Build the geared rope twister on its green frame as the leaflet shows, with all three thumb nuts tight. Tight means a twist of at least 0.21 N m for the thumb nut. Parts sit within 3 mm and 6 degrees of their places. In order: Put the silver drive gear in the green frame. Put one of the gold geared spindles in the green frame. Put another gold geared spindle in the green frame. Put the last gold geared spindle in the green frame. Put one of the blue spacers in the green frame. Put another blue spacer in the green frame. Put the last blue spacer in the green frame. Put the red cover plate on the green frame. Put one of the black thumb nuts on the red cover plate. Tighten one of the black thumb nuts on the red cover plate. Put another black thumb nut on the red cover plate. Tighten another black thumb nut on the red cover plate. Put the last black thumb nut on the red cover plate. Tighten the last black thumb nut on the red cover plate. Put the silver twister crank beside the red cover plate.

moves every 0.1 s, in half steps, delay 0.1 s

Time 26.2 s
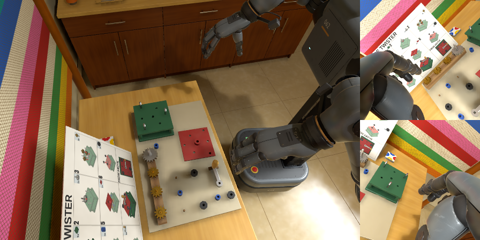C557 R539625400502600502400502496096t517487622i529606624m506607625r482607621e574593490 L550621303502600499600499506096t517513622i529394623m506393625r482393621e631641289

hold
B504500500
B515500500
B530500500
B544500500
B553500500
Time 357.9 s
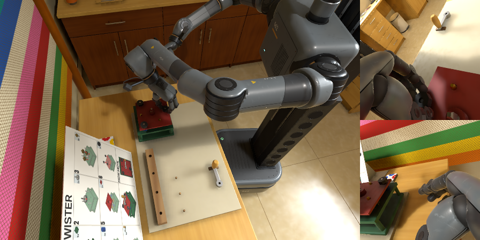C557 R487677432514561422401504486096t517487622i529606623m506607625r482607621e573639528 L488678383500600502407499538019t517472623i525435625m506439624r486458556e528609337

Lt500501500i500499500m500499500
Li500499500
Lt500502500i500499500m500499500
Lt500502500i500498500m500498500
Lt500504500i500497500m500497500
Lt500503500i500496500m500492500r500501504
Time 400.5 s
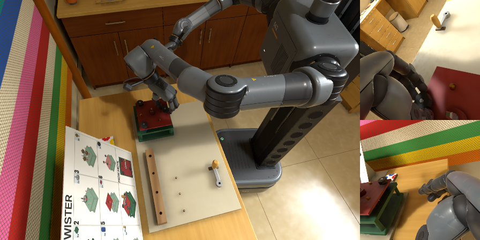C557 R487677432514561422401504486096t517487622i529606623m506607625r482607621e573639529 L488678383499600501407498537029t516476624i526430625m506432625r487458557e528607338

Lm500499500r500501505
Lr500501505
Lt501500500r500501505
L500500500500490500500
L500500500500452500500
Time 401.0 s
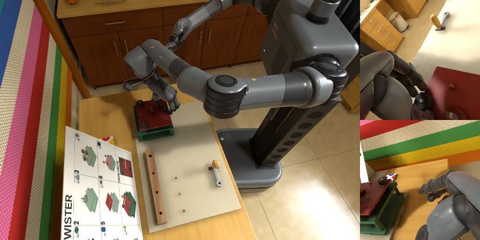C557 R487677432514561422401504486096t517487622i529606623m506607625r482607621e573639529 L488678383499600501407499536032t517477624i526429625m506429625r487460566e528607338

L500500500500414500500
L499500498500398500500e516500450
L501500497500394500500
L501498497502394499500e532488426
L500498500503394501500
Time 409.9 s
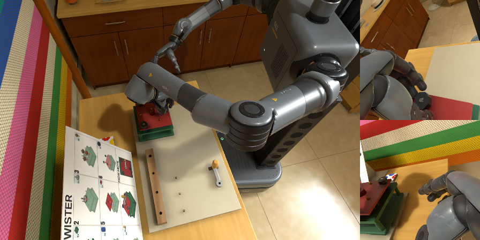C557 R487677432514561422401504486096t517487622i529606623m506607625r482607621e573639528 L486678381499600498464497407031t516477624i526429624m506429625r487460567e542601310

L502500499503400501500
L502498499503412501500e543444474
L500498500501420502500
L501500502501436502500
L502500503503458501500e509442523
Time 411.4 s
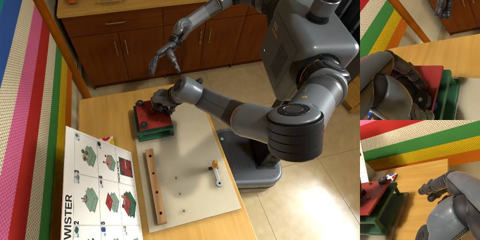C557 R487677432514561422401504486096t517487622i529606623m506607625r482607621e573639528 L488678379502600498591498458031t516477624i526429624m506429625r487460567e554590301

hold
hold
Lt500495500i500503500m500504500
Lt500494500i500504500m500505500
Lt500494500i500504500m500505500
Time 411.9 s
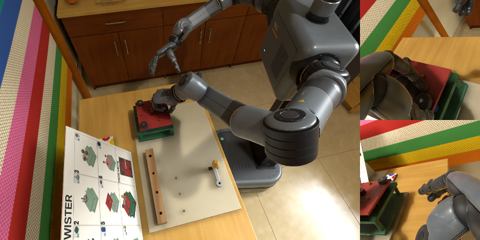C557 R487677432514561422401504486096t517487622i529606623m506607625r482607621e573639528 L489678380501600499593499465025t516473624i526431624m506432625r487460567e553591301

Lt500497500i500504500m500505500
Lt500500499i500504500m500505500
Lt501497499i500501500m500501500
Lt502484495i500505498m500505497r500500498
Lt503473491i499510497m500510495r500500497
Lt504467487i499514495m500513493
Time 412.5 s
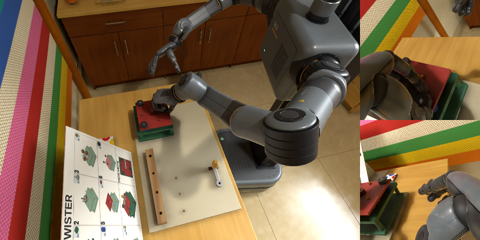C557 R487677432514561422401504486096t517487622i529606623m506607625r482607621e573639528 L489678379501600499593499464019t517470623i525434624m506436624r487459565e553591301

Lt504469488m500513494r500500497
Lt504470488r500500497
Lr500500497
Lr500500497
Lr500500497
L497498499500502500500
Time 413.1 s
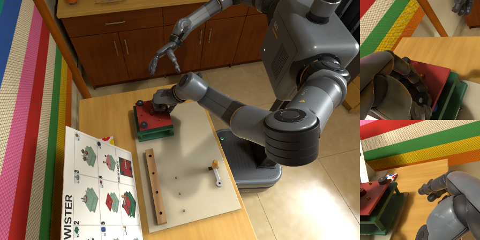C557 R487677432514561422401504486096t517487622i529606623m506607625r482607621e573639528 L489678379501600499593499464018t516470623i525435624m506437624r487459560e553591301

L498498501500510500500r500499498
L498500501500518500500
L498500501500528500500
L498498501500536500500r500499499
L498498501500538500500e502474511
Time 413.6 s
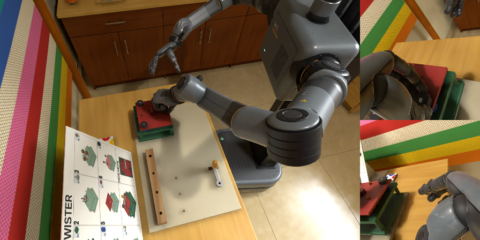C557 R487677432514561422401504486096t517487622i529606623m506607625r482607621e573639528 L489679379501600499587498450017t516470623i525435624m506437624r487458558e554589301

L498500501500538500500
L498500501500538500500
L498500501500538500500e490466525
L497500502500538500500e490476522
L497500502500538500500e491500508
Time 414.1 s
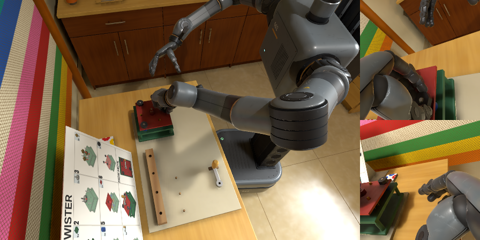C557 R487677432514561422401504486096t517487622i529606623m506607625r482607621e573639528 L488679379501600499564498423017t517469623i525435624m506437624r487458557e553581306

L498500501498538501500
L498500501500540500500
L499500503500540500500
L499498503500540500500t501471488m500512495r500499499
L499498503500540500500
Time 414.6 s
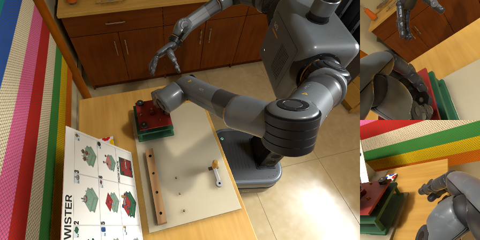C557 R487677432514561422401504486096t517487622i529606623m506607625r482607621e573639529 L487679379499600498533498406017t518469623i525434624m506437624r487458557e551591303

L500500504502536499500
L500498504502530499500
L500498504500522500500
hold
hold
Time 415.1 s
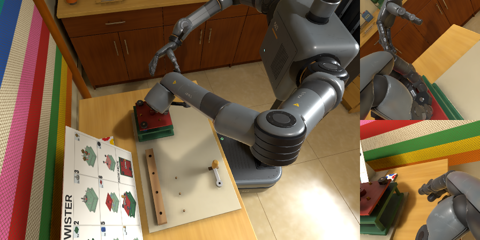C557 R487677432514561422401504486096t517487622i529606623m506607625r482607621e573639528 L487679380499600499508499400017t518469623i525434624m506437624r486457556e549596304

L502498503500508500500
L502498503500514500500
L502498503500522500500t499471488i499515495
L502498503500526500500
L502498503499528498500e482510516
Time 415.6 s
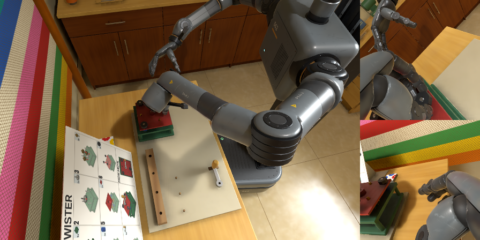C557 R487677432514561422401504486096t517487622i529606623m506607625r482607621e573639529 L487678380499600499497499400017t518469623i525434624m506437624r486457556e547599305

L502498503499530498500
L502498503500530500500
L502498503500530500500
L502498503500530500500
L502500503500530500500
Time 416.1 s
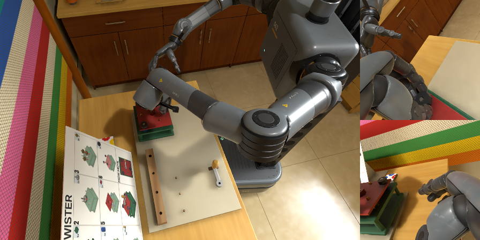C557 R487677432514561422401504486096t517487622i529606623m506607625r482607621e573639528 L486678380499600499472498404017t518469623i525434624m506437624r486457556e543602309

L504500502500524500500
L504498502500518500500
L504500502500512500500t497471488m500511495
hold
hold
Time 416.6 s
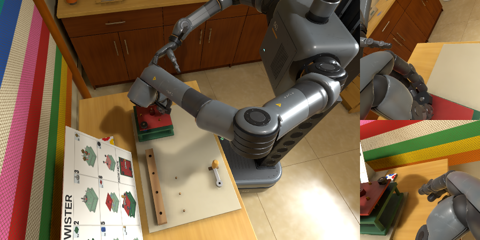C557 R487677432514561422401504486096t517487622i529606623m506607625r482607621e573639528 L486679381498600499458498409017t519470623i525434624m506438624r486457556e541604311

L504500502499508498500e494498509
L506500501499514498500
L506500501500522500500
L506500501500528500500t496471488
L506500501499530498500
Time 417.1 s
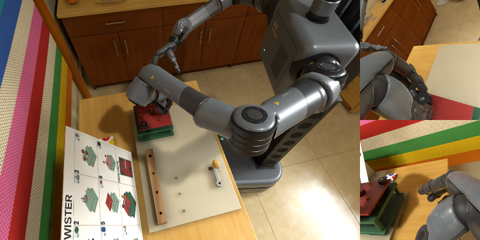C557 R487677432514561422401504486096t517487622i529606623m506607625r482607621e573639528 L486678381498600499448498414017t519470623i525434624m506438624r486457556e539605313

L506500501499532498500
L506500501500532500500e484502524
L506500501500530500500t494471488
L506500501500526500500
L506500501499522498500
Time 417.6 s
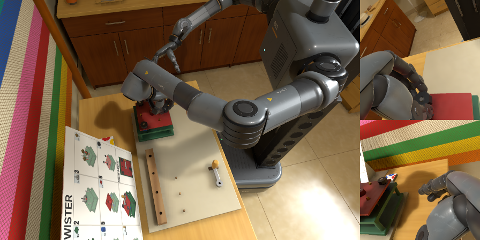C557 R487677432514561422401504486096t517487622i529606623m506607625r482607621e573639528 L486679381498600500429499430017t519470623i525435624m506437624r486457556e536606318

hold
hold
L503500505500510500500t493471488i499513496
L503500505500516500500
L502500503500520500500
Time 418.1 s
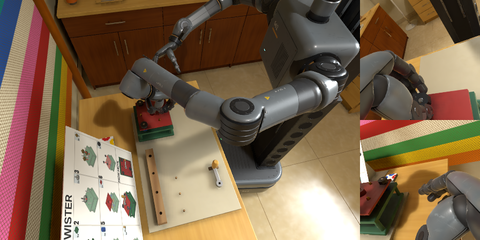C557 R487677432514561422401504486096t517487622i529606623m506607625r482607621e573639528 L486678381498600500423499437018t519470623i525435624m506436624r486457556e535607320

L504500502500520500500
L506500501500518500500t502473489i499514495
L506498501500516500500t505473490
L504498500500512500500
hold
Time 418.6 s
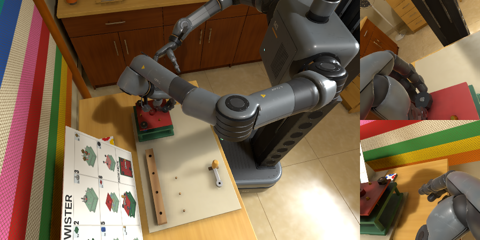C557 R487677432514561422401504486096t517487622i529606623m506607625r482607621e573639528 L486678382498600501415499448016t511469623i525434624m506439623r486457556e533608323

hold
L506500499t504472489i499515495m500509496
Lt503478493i499512497m500507497
Lt501493498i500504499m500502499
Lt500501500i500499500m500499500
Li500499500
Lt499501500i500498500m500498500
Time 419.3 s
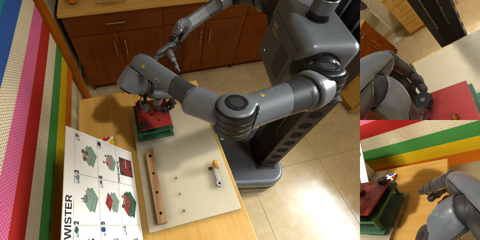C557 R487677432514561422401504486096t517487622i529606623m506607625r482607621e573639528 L486678382498600501414499449020t512472623i525433624m506438624r486457556e533608323

Lt499501500i500497500m500497500
Lt501505499i500495500m500494500r500501502
Lt504505500m500493500r500501505
Lt505504500i500499500m500495501r500501505
Lt504501501r500501505
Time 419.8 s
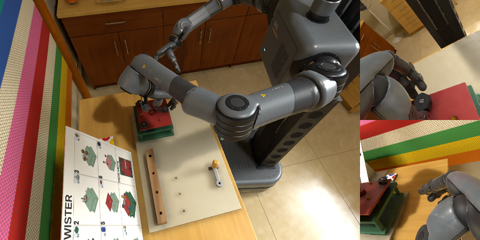C557 R487677432514561422401504486096t517487622i529606623m506607625r482607621e573639528 L487678382498600500414499450031t514477623i526428624m506431624r487458559e533608323

Lr500501505
Lr500501504
L500496500r500501503
L503482498r500501502
L506466494t500503500i500497501m500497500e506476491
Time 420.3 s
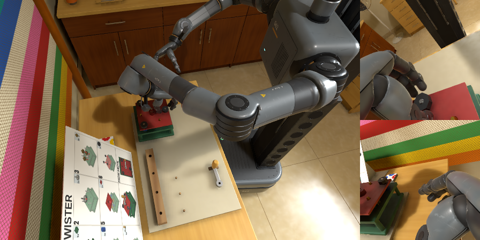C557 R487677432514561422401504486096t517487622i529606623m506607625r482607621e573639528 L487678382498600500414499450032t516477624i526429624m506429625r487459566e534607323

L513456483
L521454473m500497500
L530462460500502500500i500499500
L537474449499506498500
L543486440499508498500
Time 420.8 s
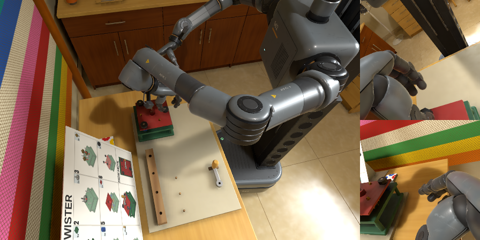C557 R487677432514561422401504486096t517487622i529606623m506607625r482607621e573639528 L492667375498600500413498451038t516480624i526426625m506426625r487460567e540601313

L546494438500508500500e542484450
L548498437500508500500
L550498436499510498500
L550502436499510498500
L550504436499508498500
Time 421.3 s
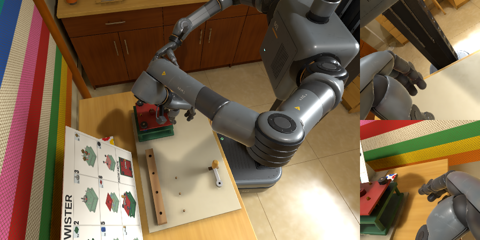C557 R487677432514561422401504486096t517487622i529606623m506607625r482607621e573639528 L505666358498600500409498458038t516480624i526426625m506426625r487460567e553598300

L550508436499508498500e552488466
L547510436499510498500
L547512436500510500500
L548514437500508500500
L548514437499508498500
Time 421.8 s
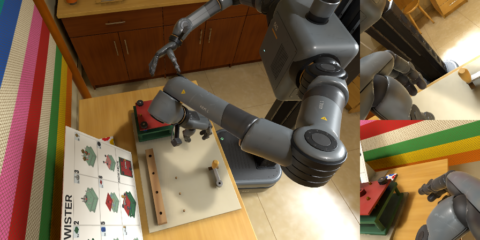C557 R487677432514561422401504486096t517487622i529606623m506607625r482607621e573639529 L518669340498600500406498466038t516480624i526426625m506426625r487460567e568596290

L548514437499508498500
L548516440499508498500
L546520441499508498500
L542528443500506500500
L540536447500504500500
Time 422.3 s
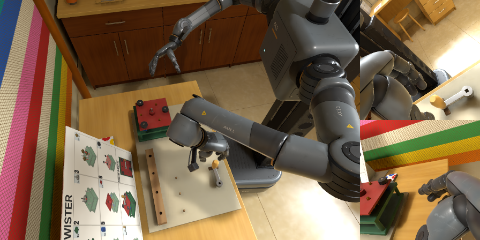C557 R487677432514561422401504486096t517487622i529606623m506607625r482607621e573639529 L531674324498600501404499473038t516480624i526426625m506426625r487460567e582595285

L535544457
L527548467
L517550478
L509548488
L504542495
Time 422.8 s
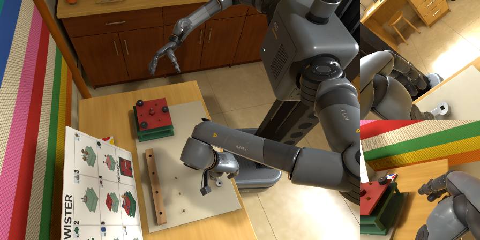C557 R487677432514561422401504486096t517487622i529606623m506607625r482607621e573639529 L538686314499600501403499474038t516480624i526426625m506426625r487460567e586597284

L502534499
L500518500
hold
hold
L500504500t501499500i500501500m500501500
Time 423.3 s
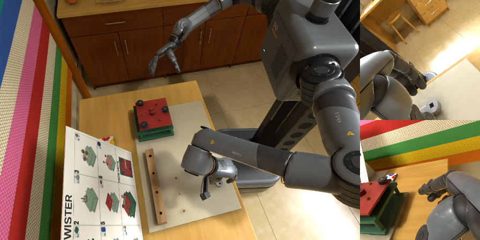C557 R487677432514561422401504486096t517487622i529606623m506607625r482607621e573639529 L538692314498600500403499474038t516480624i526426625m506426625r487460567e584599284

L502510499
L502516499e492498503
L501520502
L501520502
L503520501
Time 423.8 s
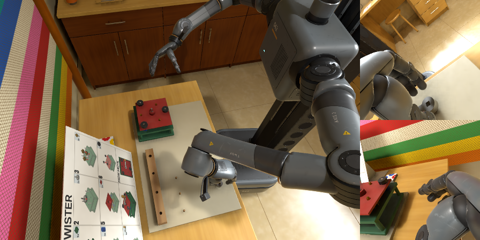C557 R487677432514561422401504486096t517487622i529606623m506607625r482607621e573639529 L539696314499600500403499474036t517479624i526427625m506427625r487460567e582600284

L502518499
L502516499
L502512499
L500508500
hold
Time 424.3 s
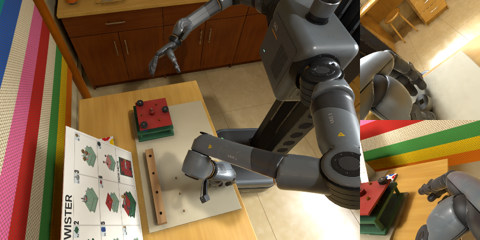C557 R487677432514561422401504486096t517487622i529606623m506607625r482607621e573639529 L539700314498600500403499474036t517479624i526427625m506427625r487460567e581601284

hold
Lt500497500i500504500m500503500
Lt500495500i499506500m500505500
Li499506500m500505500
Lt500495500i499507500m500505500
Lt500496500i499507500m500505500
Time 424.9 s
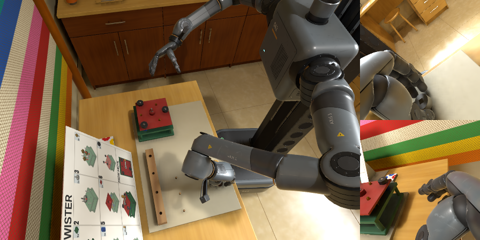C557 R487677432514561422401504486096t517487622i529606623m506607625r482607621e573639529 L539700314498600500403499474026t517475624i525433625m506432625r487460567e581601284

Lt500496500i499507500m500505500
Lt500496500i499507499m500505500
Lt500501500i500502499m500505500
Lm500505500
Lt500497499i500503499m500500499
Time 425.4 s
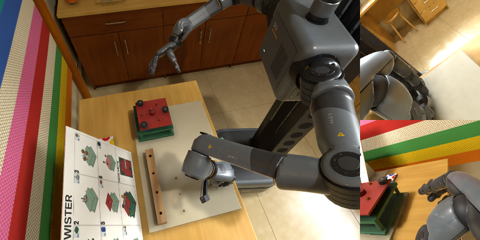C557 R487677432514561422401504486096t517487622i529606623m506607625r482607621e573639529 L539700314498600500403499474019t517474624i525439625m506439625r487460567e581601284

Lt501486497i499507498m500503498r500500499
Lt502479494i499510497m500506497r500500497
Lt502479494i499511497m500508497
Lr500500497
Li499512496m500509496r500500497
